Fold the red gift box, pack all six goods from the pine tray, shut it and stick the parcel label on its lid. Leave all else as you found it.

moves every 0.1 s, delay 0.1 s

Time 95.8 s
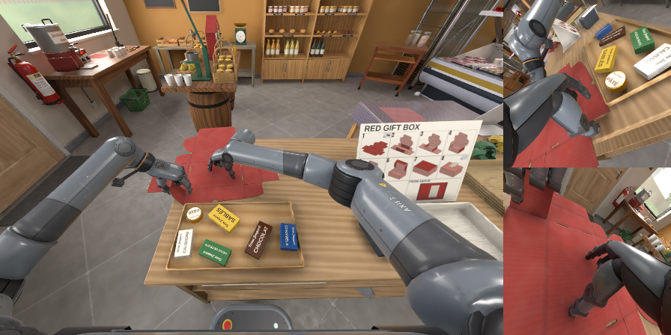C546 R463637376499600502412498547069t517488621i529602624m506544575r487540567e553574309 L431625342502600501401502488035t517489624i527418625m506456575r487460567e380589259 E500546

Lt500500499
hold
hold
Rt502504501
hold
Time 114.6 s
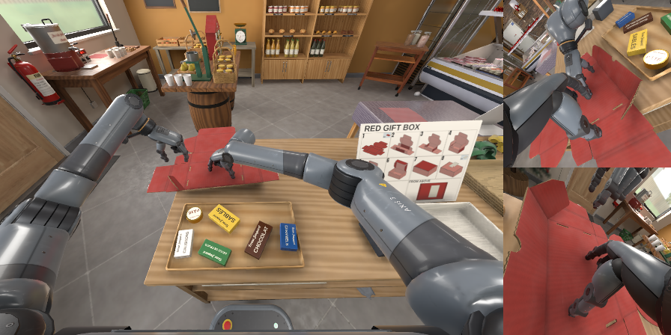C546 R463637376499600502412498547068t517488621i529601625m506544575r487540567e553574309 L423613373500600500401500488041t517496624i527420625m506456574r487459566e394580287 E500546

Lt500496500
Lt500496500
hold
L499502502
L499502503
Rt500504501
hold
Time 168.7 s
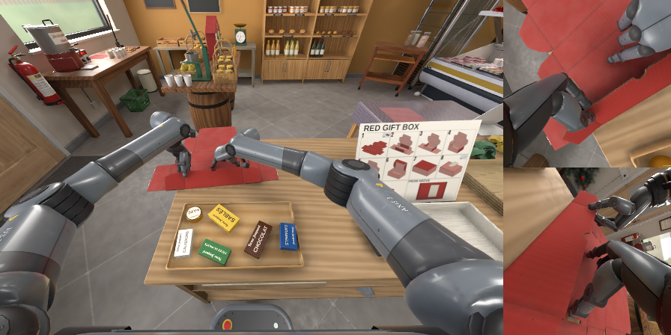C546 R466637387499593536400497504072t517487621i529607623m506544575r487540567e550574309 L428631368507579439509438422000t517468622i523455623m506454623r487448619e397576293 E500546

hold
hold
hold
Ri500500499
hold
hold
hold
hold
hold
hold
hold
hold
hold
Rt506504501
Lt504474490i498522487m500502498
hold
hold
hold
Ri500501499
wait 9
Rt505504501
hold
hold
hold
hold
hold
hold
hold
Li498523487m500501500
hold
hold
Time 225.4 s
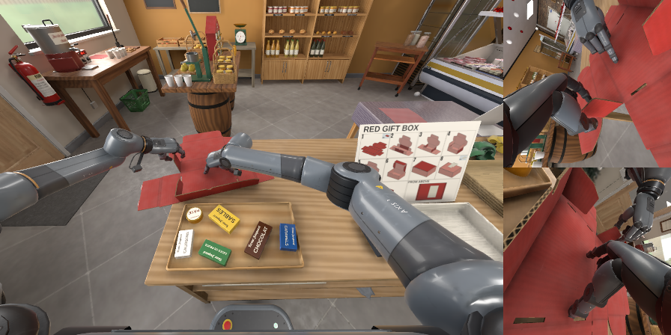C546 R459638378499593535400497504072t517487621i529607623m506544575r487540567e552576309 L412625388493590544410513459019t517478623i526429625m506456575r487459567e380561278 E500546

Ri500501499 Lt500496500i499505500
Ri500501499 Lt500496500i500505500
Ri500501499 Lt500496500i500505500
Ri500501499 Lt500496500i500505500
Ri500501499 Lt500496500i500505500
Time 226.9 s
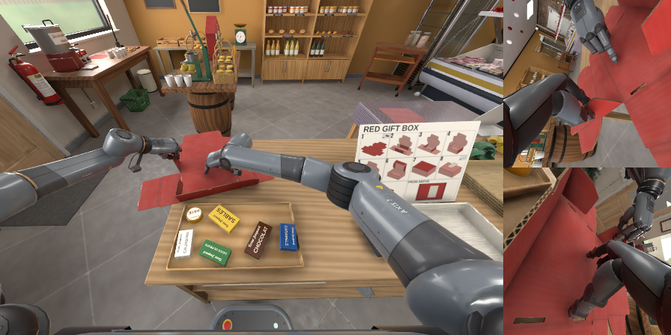C546 R459638378499593536400497504072t517487621i529607623m506544575r487540567e552576309 L412625388493590544410513459000t517462624i524448625m506456575r487459567e380561278 E500546

Ri500501499 Lt505469484i498531480m500500497r500500497
Ri500501499 Li497531481m500500497r500500497
Ri500501499 Lm500500497r500500497
Ri500501499 Lm500500497r500500497
Ri500501499
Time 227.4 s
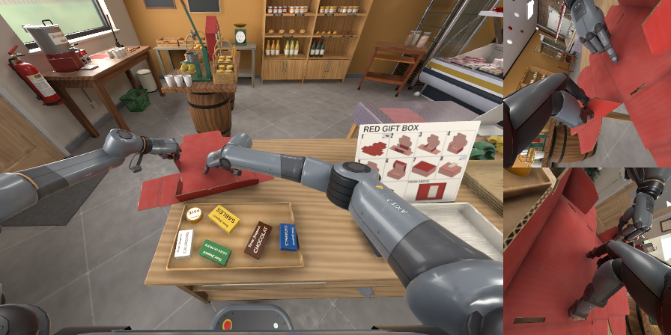C546 R459638378499593535400497504072t517487621i529607623m506544575r487540567e552576309 L412625388493590544410513459000t516461623i524449625m506456570r487459562e380561278 E500546

Ri500501499 Lm500500497r500499497
Ri500501499
Ri500501499 L500501501t506470485m500500497r500499498
Ri500501499 L501500499
Ri500501499 L502499497m500499498r500499498
Rt502505501i500501499 L503498496
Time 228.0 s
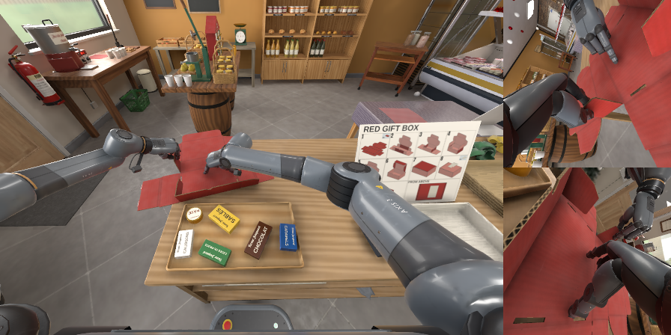C546 R459638378499594535400497504072t517487621i529607623m506544575r487540567e552576308 L413625388493589544410513459000t516461623i524449625m506456565r487458558e379561277 E500546

Ri500501499 L504497494
Ri500501499 L504497493
Ri500501499 L504497492499501500500
Ri500501499 L504497492i497533480m500500499
Rt503505501i500501499 L505497491
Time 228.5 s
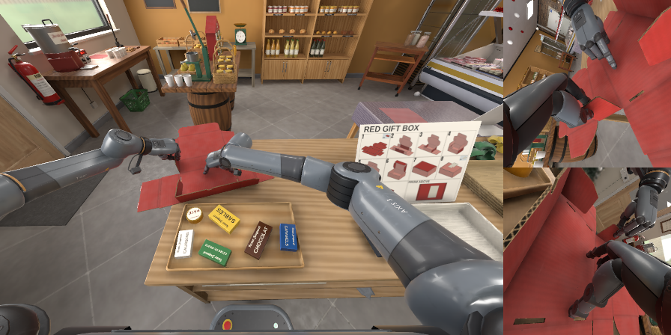C546 R459638378499594535400497504072t516487621i529608623m506544575r487540567e552576308 L414623384492589544410513459000t516460622i524449625m506455564r486457556e378558274 E500546

Ri500501499 L506498491
L506498491
R503511502i500500499 L507498491
L507498491
Rt504504501 L507499491
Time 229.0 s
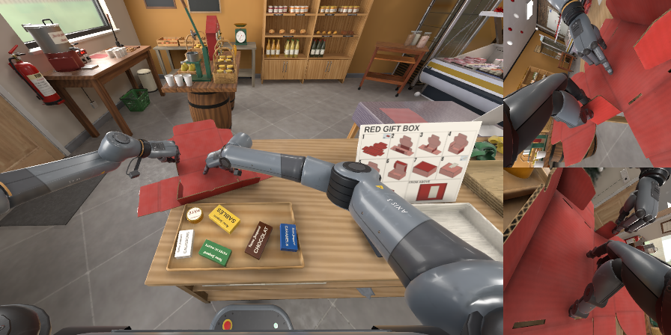C546 R459638378499594535400497503072t516488621i529609622m506544575r487540567e553575308 L416622379492589544410513459000t515460622i524449625m506455563r486457556e376556271 E500546

L507500490
Ri500499500 L507501490
Ri500499500 L507503489t508471486i497534479
L507504489
Ri500499500 L507506489
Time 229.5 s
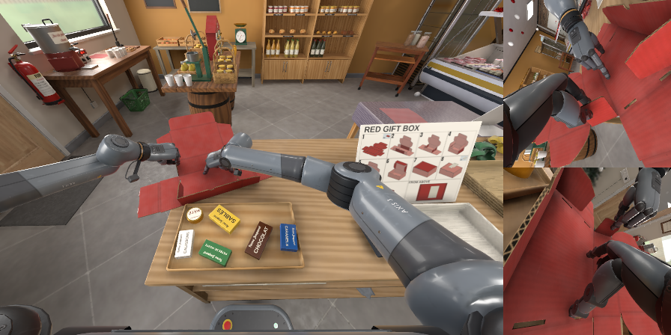C546 R459638378499594535400497503072t516488621i529608622m506544575r487540567e553575308 L418622375492589545410513458000t514460622i524449625m506455563r486457556e374554267 E500546

L507508489
R502512503t505504501i500498500 L506509491t510472486
Ri500498500 L505510493
Ri500498500 L504510495
Ri500498500 L504510497
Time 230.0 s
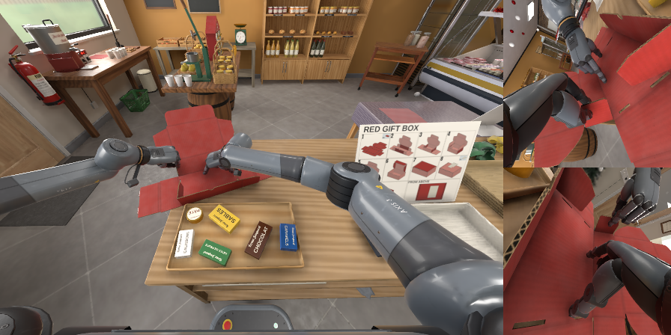C546 R459638378499593536400497503072t516488621i529608622m506544575r487540567e552576309 L419622371492589546410513458000t514460622i524448625m506455563r486457556e373553265 E500546

Ri500498500
Ri500498500
Ri500498500
Ri500498500
Ri500498500 Lt511472486
Rt506504501i500498500
Ri500498500
Ri500497500
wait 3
Lt512472487i498535478
hold
R503513503
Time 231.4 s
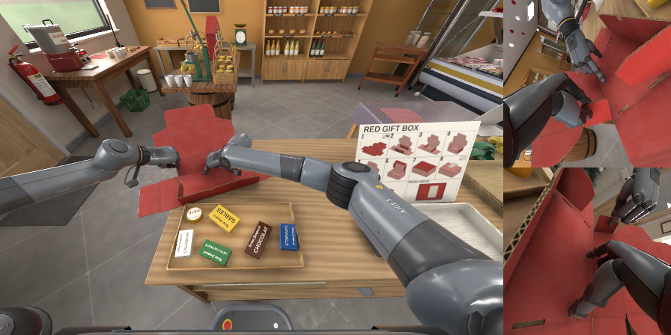C546 R459638378499593536400497503072t517488621i529608623m506544575r487540567e552576309 L419622371492589546410513458000t515460622i524448625m506455563r486457556e373553265 E500546

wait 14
Rt506504501
hold
Ri500497500
L503509499498501500500t512475488i498533479
L502508499500501500500t511477490i498531482
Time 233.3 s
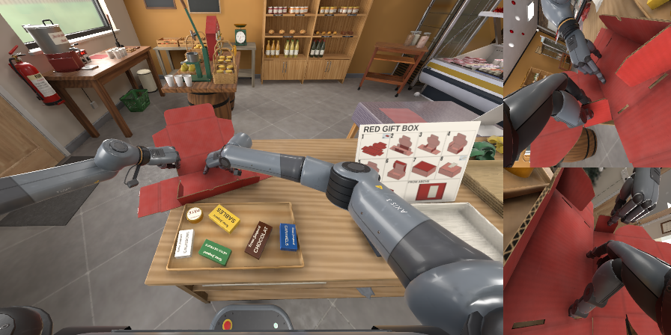C546 R459638378499593536400497503072t517488621i529608623m506544575r487540567e552576309 L419622371492589545410513458000t516460622i524449625m506455563r486457556e373553265 E500546

L502507499502502501500t511478491i498529483
L502505498504502502500t510479492i498528484
L502505497506501502500t510479492
L503506496506501502500t510479492i498527485
L504507494506501503500
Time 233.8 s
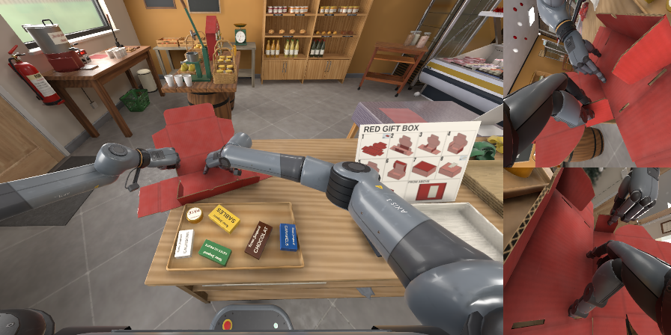C546 R459638378499593536400497503072t517487621i529608623m506544575r487540567e552575309 L419622370489584553409514460000t517462623i524449625m506455563r486457556e372554262 E500546

L504507494507501503500t509479492i498526486
L504508494507501503500
L505508494507500502500t508480492i498525486
L505508494506500502500
Rt505504501 L504509495506501503500
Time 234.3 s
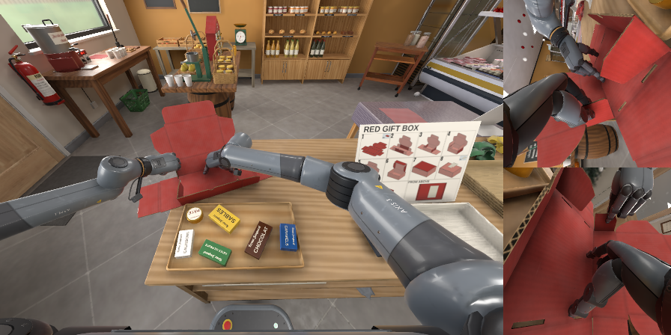C546 R459638378499593536400497503071t517487621i529607623m506544575r487540567e552576309 L420622368485574565408514462000t518462623i524449625m506455563r486457556e370559255 E500546

L504509496506501502500
L503508496504500501500
L502507497502500501500
hold
hold
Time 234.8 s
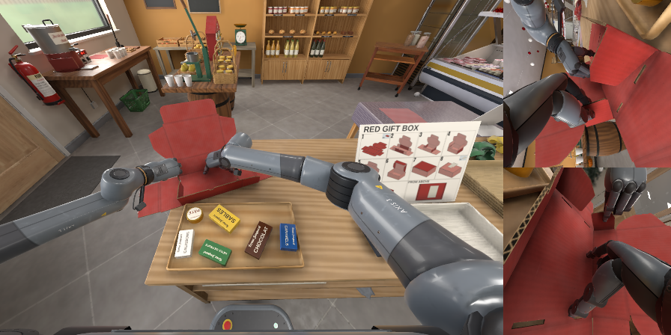C546 R459638378499593536400497503072t517487621i529607623m506544575r487540567e552576309 L421623365482566573408514464000t518462623i524449625m506455563r486457556e370567249 E500546

hold
hold
Ri500498500
Ri500498500
Ri500498500
Ri500498500
Ri500498500
hold
hold
Ri500498500
Ri500498500
Ri500498500
Ri500498500
Ri500498500
Rt504504501i500498500
Ri500498500
Ri500498500
Ri500498500 Lt507480492i498525487
Ri500498500
Ri500498500
hold
hold
hold
hold
hold
Ri500499500
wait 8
Lt506480492
Ri500499500 L502507500
Ri500499500 L502508498500501500500
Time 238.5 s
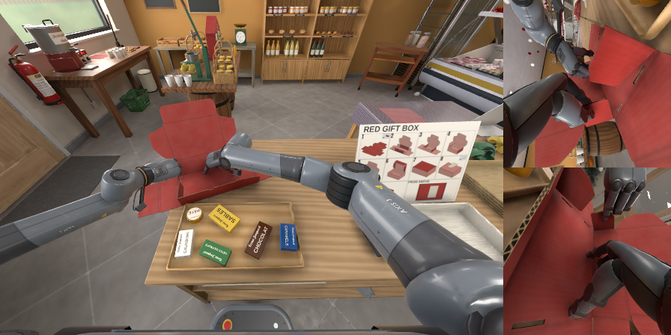C546 R459638378499593536400497503071t517488621i529607623m506544575r487540567e552576309 L421624365482566573408514464000t517462623i524449625m506455563r486457556e370567249 E500546

Ri500499500 L502509497
Ri500499500 L503509496500500500500
Ri500499500 L503510496500500500500
Ri500499500 L503511496500501500500
Ri500499500 L502510496
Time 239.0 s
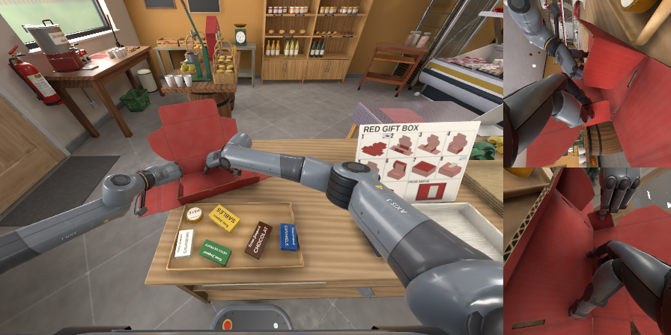C546 R459638378499593536400497503071t517488621i529608623m506544575r487540567e552576309 L422625363481564574408514464000t517462623i524449625m506455563r486457556e370570247 E500546

Ri500499500 L502510497
Ri500499500 L502509499
Ri500499500 L502509499
Ri500499500
Ri500499500
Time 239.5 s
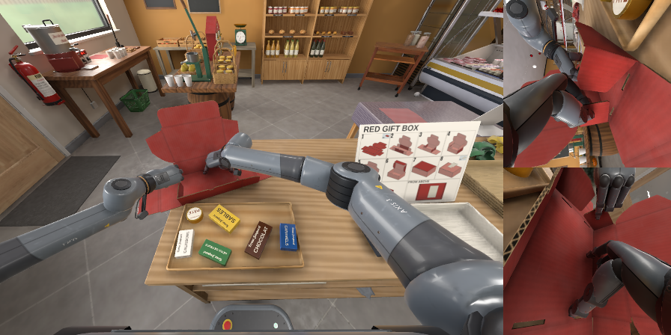C546 R459638378499593536400497503071t517488621i529608623m506544575r487540567e552576309 L422627361481564575408515465000t517462623i524449625m506455563r486457556e370572245 E500546

Ri500499500 L501507501
Rt505504501i500499500
Ri500499500
Ri500499500
Ri500499500
Ri500499500
Ri500499500
Ri500499500
Ri500499500
Ri500499500
Ri500499500
Ri500499500
Ri500499500
Ri500499500
Ri500499500
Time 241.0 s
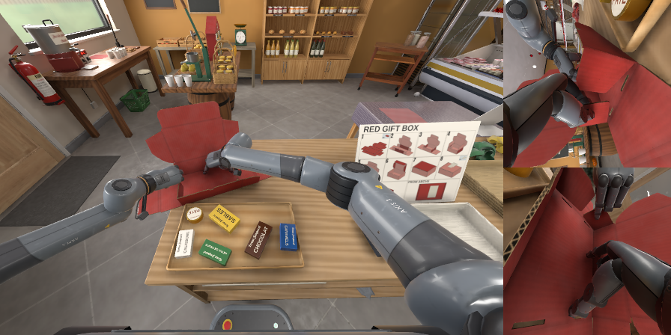C546 R459638378499593536400497503071t517488621i529608623m506544575r487540567e552576309 L422627361481564575408515465000t517462623i524449625m506455563r486457556e371573245 E500546

Ri500499500
Ri500499500
Ri500499500
hold
R503511502
R503507500
R504501498499502501500i500499500 L500506502499500500500
R505495495498503501500
R508490493497504502500i500502499 Lt505481493
R510488493496505503500t498498501i500503499
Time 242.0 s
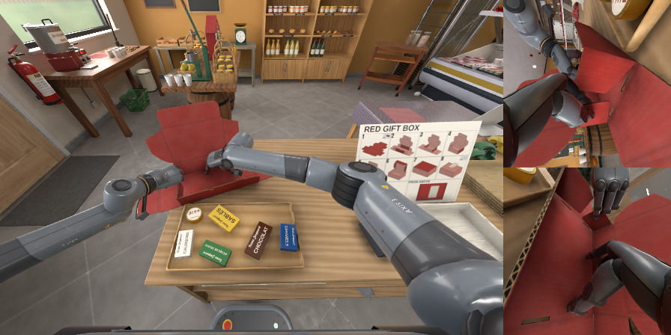C546 R461635376499594534400496506066t521491622i529603624m506544575r487540567e555575308 L423627360481563575408514464000t517462623i524449625m506455563r486457556e370572244 E500546

R512489493495507503500t496496500i500503499
R511490493495507503500i500502499
R510490493495506502500
R511491493495506502500t499499500
R509492494496506502500
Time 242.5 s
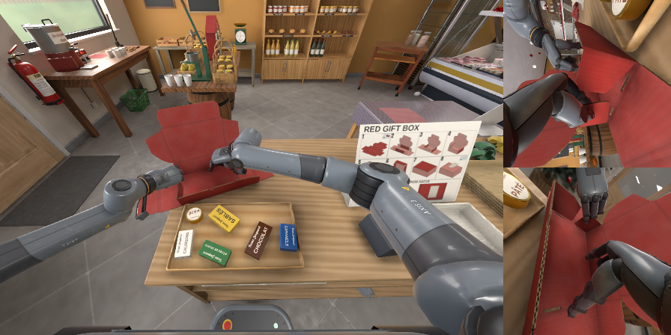C546 R467629371497597526402492519069t518487622i529602625m506544575r487540567e565575307 L423627361481563575408514464000t517462623i524449625m506455563r486457556e370572244 E500546

R507494496497504502500
R504497498498502501500
hold
hold
R500501502
hold
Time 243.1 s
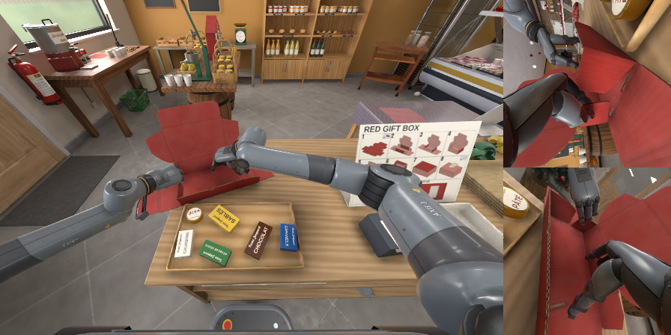C546 R470626369496597523403491524069t517487622i529601625m506544575r487540567e570575306 L423627361481563575408514464000t517462623i524449625m506455563r486457556e371572244 E500546

Rt498505501i501505498m500498503r500499504
Rt496514503m500502506r500501506
Rt496519504m500502506r500501506
Rt497512503m500503506r500502506
Rt499505501m500503506r500502506
Rt500502500m500503506r500502506
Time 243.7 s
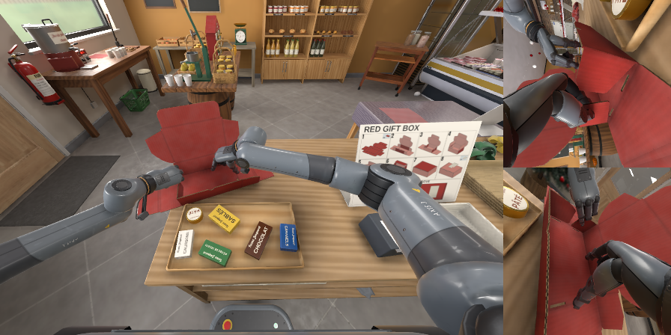C546 R470626369497597523403491524053t513504626i529602625m506545583r487541575e570575306 L423627361481563575408514464000t517462623i524449625m506455563r486457556e370572244 E500546

Rt501506500m500504506r500503506
Rt502511500m500504506r500503506
Rt502512500m500504506r500503506
Rt502511499m500505506r500504506
Rt502509499m500505506r500504506
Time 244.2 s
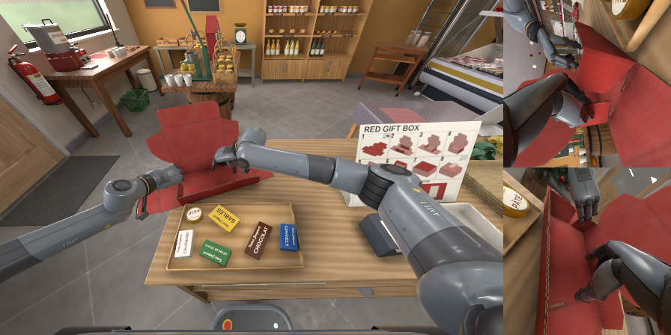C546 R470626369496597523403491524046t515514626i529602625m506551592r487545584e570575306 L423627361481563575408514464000t517462623i524449625m506455563r486457556e370572244 E500546

Rt501508499m500505506r500504506
Rt501507499m500506505r500505506
Rm500506505r500505505
Rm500507505r500506505
R499502502m500507505r500506505
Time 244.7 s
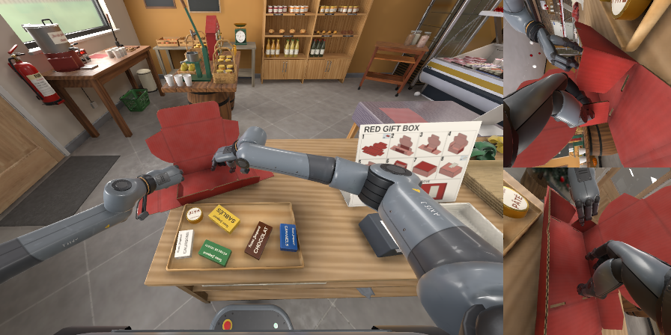C546 R470626369496597523403491524038t517526624i529602625m506560601r486553594e570575306 L423627361481563575408514464000t517462623i524449625m506455563r486457556e370572244 E500546

Rm500507504r500506505
Rm500506504r500504504
Rm500504503r500503503
Rm500503503r500502503
R502501502499501500500m500502503r500502503
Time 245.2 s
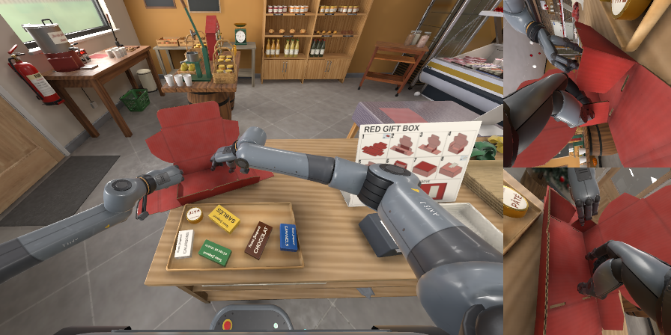C546 R470626369496597523403491524042t517527624i529602625m506569608r486560600e570575306 L423627361481563575408514464000t517462623i524449625m506455563r486457556e370572244 E500546

R508501506498502502500m500502503r500501503
R516501511497504503500m500502503r500501503
R523502515496506505500m500502503r500501503
R528502517495507506500m500502503r500502503
R531502519495508506500m500502503r500502503e517498495
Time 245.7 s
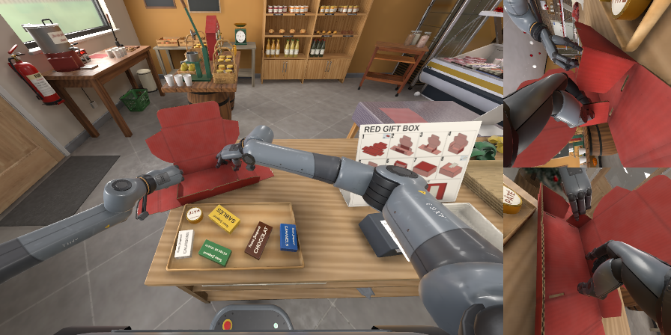C546 R476627373493598519406487530044t517527624i529602625m506572612r486562605e574575304 L423627361481563575408514464000t517462623i524449625m506455563r486457556e371572244 E500546

R531502519495508506500m500502503r500502503
R530502519495508506500m500502503r500502503
R530503520495508506500m500503502r500502503
R529505521495509506500m500503502r500502503
R529506521494510507500m500503502r500502503
